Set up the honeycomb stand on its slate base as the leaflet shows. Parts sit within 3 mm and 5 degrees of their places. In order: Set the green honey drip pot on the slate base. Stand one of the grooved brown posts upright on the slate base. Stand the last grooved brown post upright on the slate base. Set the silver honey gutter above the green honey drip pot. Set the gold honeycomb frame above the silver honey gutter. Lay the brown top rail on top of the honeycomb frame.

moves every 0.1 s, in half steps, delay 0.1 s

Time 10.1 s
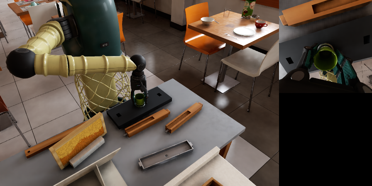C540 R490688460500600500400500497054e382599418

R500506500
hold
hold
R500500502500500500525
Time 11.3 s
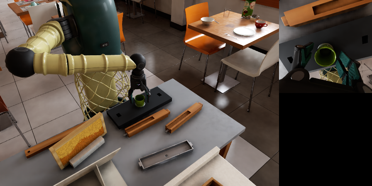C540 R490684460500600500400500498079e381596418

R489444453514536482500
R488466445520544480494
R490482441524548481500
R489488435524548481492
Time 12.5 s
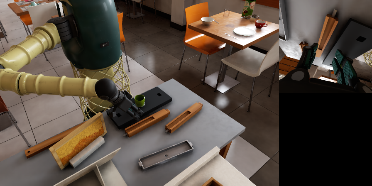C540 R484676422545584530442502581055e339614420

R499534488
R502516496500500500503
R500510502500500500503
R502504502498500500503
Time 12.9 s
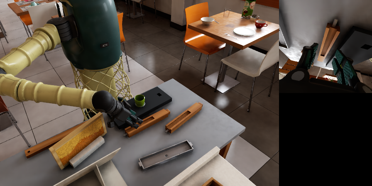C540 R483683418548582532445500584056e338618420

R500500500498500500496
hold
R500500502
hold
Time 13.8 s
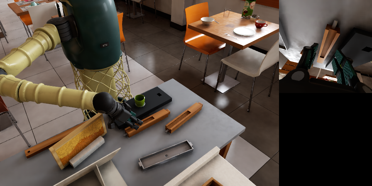C540 R483687418548582531445500584055e339618420

R500542502
R500534502500500500500
R502524502
R502512500
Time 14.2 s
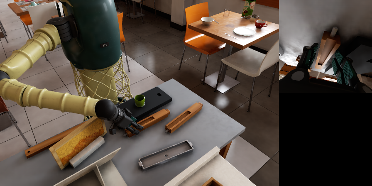C540 R484696419548582531445500584055e340622420

hold
hold
R500498502500500500466
hold
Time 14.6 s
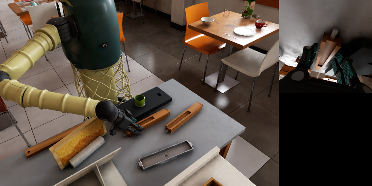C540 R484696418548582531445500584054e340623420

R500500500
hold
R500490500
R500470502
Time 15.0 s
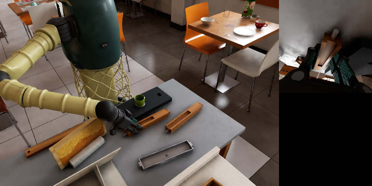C540 R483696418548582531445500584040e340623420

R500454502
R500452500
R502462500
R502474498
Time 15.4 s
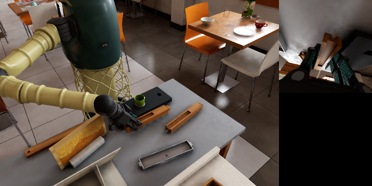C540 R483688418548582531445500584040e339619420

R500486500
hold
hold
R502498500
hold
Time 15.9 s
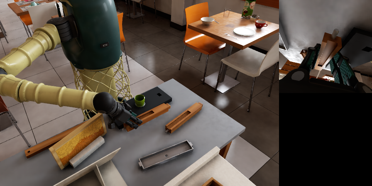C540 R483685418548582531445500584040e339618420

R500484502
R501458506502502500500e494490501
R503436510510512503500e494484501
R505426514521528506500e494470503
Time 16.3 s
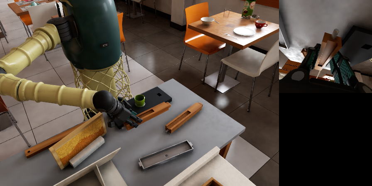C540 R484681418548582531446500584040e339617420

R510430515527538509500e494462503
R510442517532542513500e498470502
R512448519533544513500e502474502
R512456521533542513500e498476502
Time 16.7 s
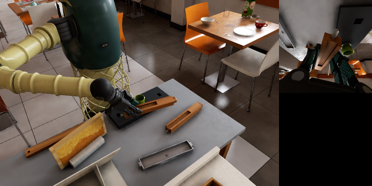C540 R485667422550580533471480594040e338609421

R512456521533542513500e502480500
R512458521533542513500e498474502
R512462521533540513500e502476502
R513462525533540513500
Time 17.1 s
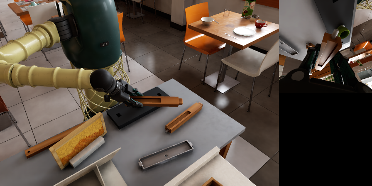C540 R488657426553577535506455589040e338603421

R513460527533540513500
R513464529534540515500
R515464529536540514500
R515466531536538514500
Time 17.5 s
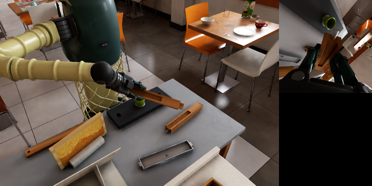C540 R491649432556574538538437568040e339597421

R517468532536538514500
R517470532536538514500
R517472532536538514500
R517474532536536516500
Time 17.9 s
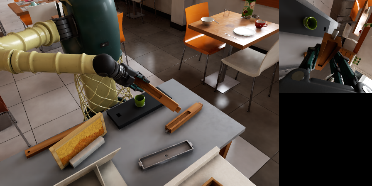C540 R494642438559570540562429533040e341590422

R518476534536536516500
R518474536538536516500
R518476536538536516500
R520476536538536516500
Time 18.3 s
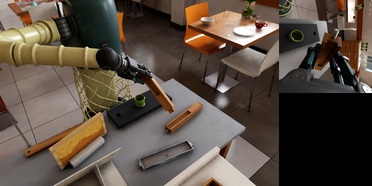C540 R498637446561566543575435493040e343583423

R520480538538534518500
R520482538538534518500
R520486538538534518500e519468508
R520488540538534518500e518488502
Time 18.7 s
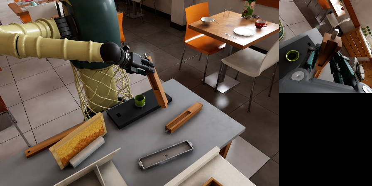C540 R502633454564563545577454455040e347575425

R524490542538534518500e520504496
R527492545540532518500e521508494
R530502557536528516500e531508493
R536512571528522513500e546490497
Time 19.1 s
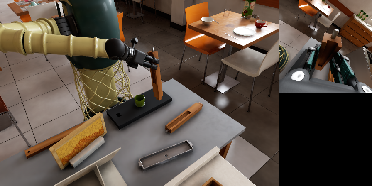C540 R508631463566559546566483427040e352574425

R531522565519516508500e549478503
R521532546e540488502
R510532523e526504497
R503526508500500500500e512512495
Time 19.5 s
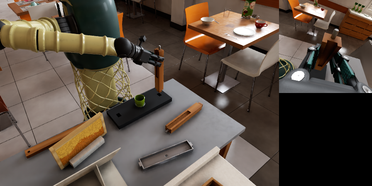C540 R514636477568557547557499418040e362571424

R500514502e506508497
R500504502e504502500
Re500500500
hold
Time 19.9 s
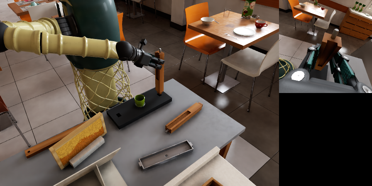C540 R515640478568557547557499418040e363572424

R500500500500500502500
hold
R500498502
R500502502
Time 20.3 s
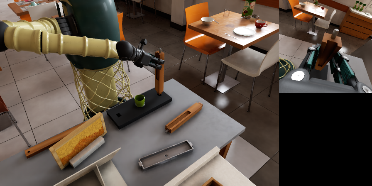C540 R515640478567557547557500418040e364572424

R500510500
R500514500
R500516500
R500518500
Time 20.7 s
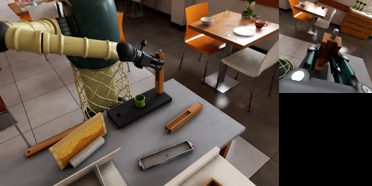C540 R515642478567557547557500418040e364573424

R502518500
R502516502
R500514502
R500510502
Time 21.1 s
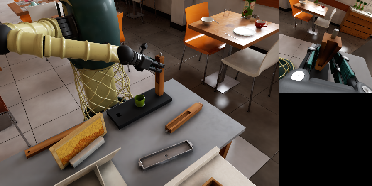C540 R515646478567557547557500418040e366574423

hold
R500500500502500500500
hold
hold
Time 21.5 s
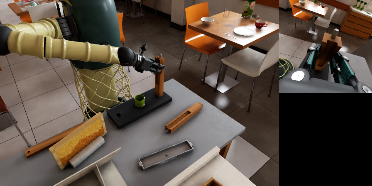C540 R515647478567557547557500418040e366575423

R500500502500500500524
hold
hold
hold
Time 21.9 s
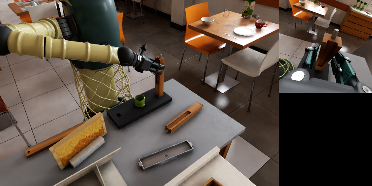C540 R515647478567557547557499418058e366575423

R491492495
R476480484
R464468466
R462458444
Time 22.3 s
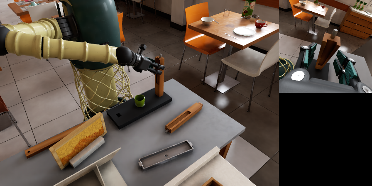C540 R513645476567557547557500418064e362576423

R480466424496498504500
R511486410493496509500
R539508407491496513500
R553526412490496515500
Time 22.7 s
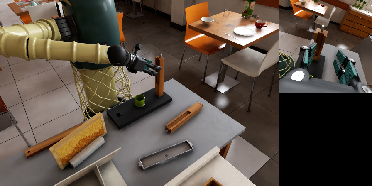C540 R508639460565560546558499419064e354578423

R556538418490496515500
R558548421489496513500
R557560428487496513500
R555570434488496515500
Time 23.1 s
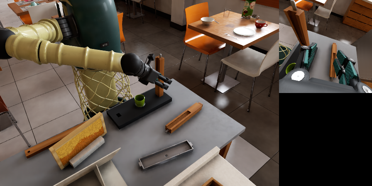C540 R520646441557570544561500421064e370579421

R550578442487496513500
R543586453487496513500
R534592462491496511500
R525592473493498509500
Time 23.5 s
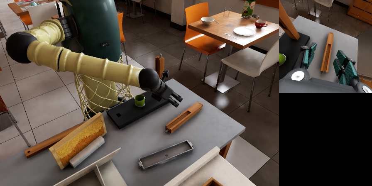C540 R531665427546580540565500424064e392587421

R516582484494500505500
R509562493
R506542497
R504528498
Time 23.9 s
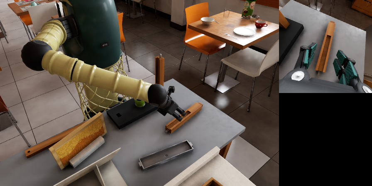C540 R534680424543582538566501425064e397593421

R500516500
hold
hold
hold
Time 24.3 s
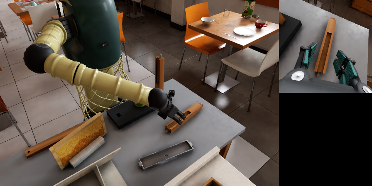C540 R535684424543582538565500424064e398595421

hold
R502520502
R502540502
R502548502
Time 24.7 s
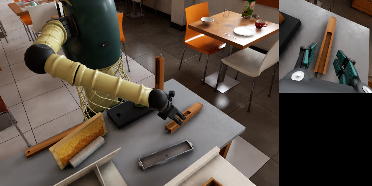C540 R535687424543582538565500424064e399596421

R502542500
R500532502
R500522502
R500512502
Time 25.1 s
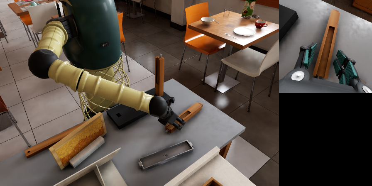C540 R535695424543582538565500424064e400602420

R500504500
hold
R500498500500500500460
R500498500500500500460
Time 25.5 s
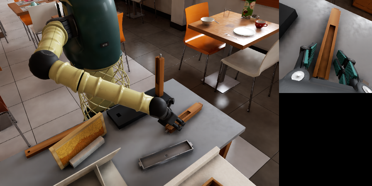C540 R535696424544582538565500424064e400603420

R500500500500500500460
R500500500500500500477
R500496500
R500480500
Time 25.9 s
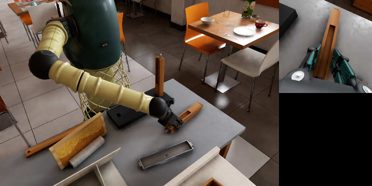C540 R535696424544582538565500424040e400603420

R502460502
R502452502
R500458502
R498468500
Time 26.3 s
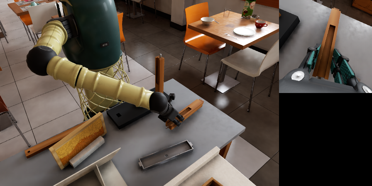C540 R535688424543582537565500424040e400598421

R498480500
R500490500
hold
hold
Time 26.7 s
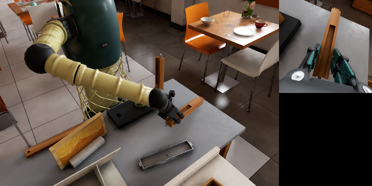C540 R535685424543582537565500424040e399596421

R500498502
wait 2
R498474502
R494446503498500502500
R488420503493500511500
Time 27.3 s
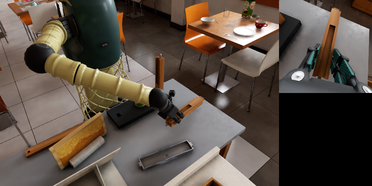C540 R535683424543582538565500424040e398595421

R481410508486500522500
R473408511479500532500
R465412512472502541500
R455418513470502543500
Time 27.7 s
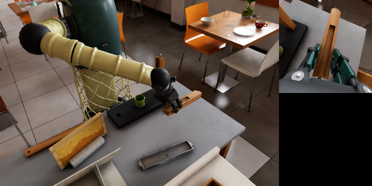C540 R531665425530591528565502424040e401574427

R447424516469502546500
R439432516469502546500
R433436517468502544500
R427442518468502544500
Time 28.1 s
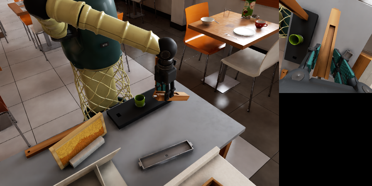C540 R519649428499600505562505422040e409547443

R423444518468502544500
R422450520468502544500
R418456525466504544500e532440579
R416464525466502544500
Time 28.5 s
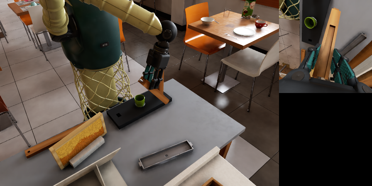C540 R503637432468593481560504420040e415529460

R414470523466502544500
R410478526468502540500
R406488528472502535500
R410504528479502526500
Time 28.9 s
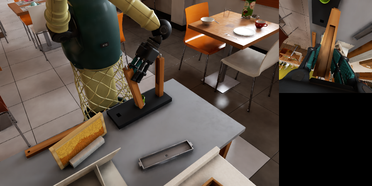C540 R483630438442571460558501418040e421518477

R422522522490500515500
R445534514497500506500
R467536508
R486530505e509512487
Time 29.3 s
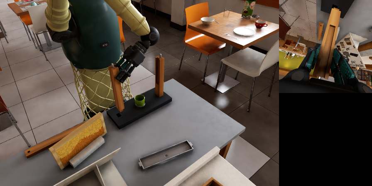C540 R466635442433558453557500418040e422515483

R496518502e509510489
R498508500e506506495
Re504504498
hold
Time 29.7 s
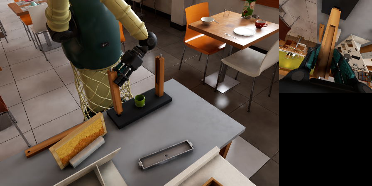C540 R465639443433558454557500418040e423516481

hold
R500504500498500502500
R500510498
R500514498
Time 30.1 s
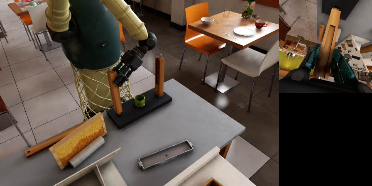C540 R465640443433558453557500418040e424517482

R500514500
R500514502
R500516502
R500516500
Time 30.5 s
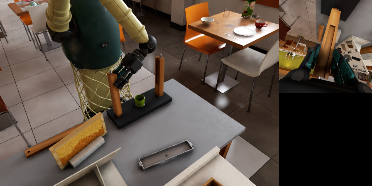C540 R465643442433558453557500418040e426518481

R500516500
R500514502
R500512502
R500506500
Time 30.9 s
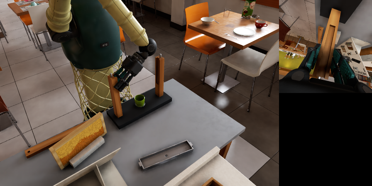C540 R464647442433558453557500418040e428520480

R500502500
hold
hold
R500502500500500500524
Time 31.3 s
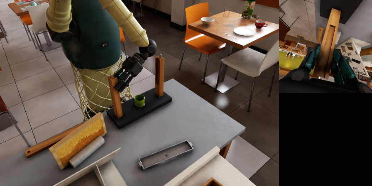C540 R465647442433557453557500418040e429521480

hold
hold
R500500500
R509494505
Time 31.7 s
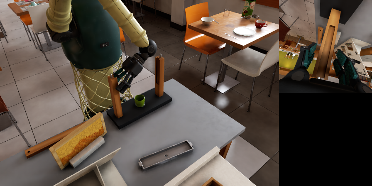C540 R465648442433557453557500418064e429521479

R524482514
R542468520e505494512
R558456520502500498500
R570458501503502494500
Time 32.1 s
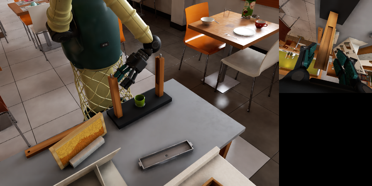C540 R471643445433558453557500418064e430520481

R577470470505502487500
R574486442508502481500
R566500425513504474500
R560510417515506470505
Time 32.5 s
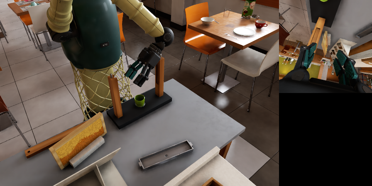C540 R488637438439567458555498417064e431522479

R555516416515504468500
R553522414513504468500
R551530412515506468500
R545538411515506468500
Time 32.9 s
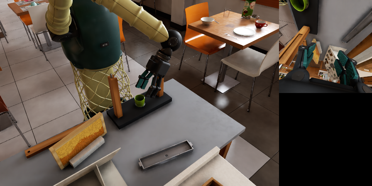C540 R501641419455584470551496414069e426531465

R541542413515506468500
R540546419515506468504
R538552422517506468500
R534560424517506468506
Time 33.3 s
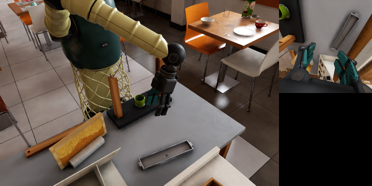C540 R510650401474595483545497411072e422545450

R531570430517506468500
R526578439515506472500
R522586445512506477500
R519588456508504483503
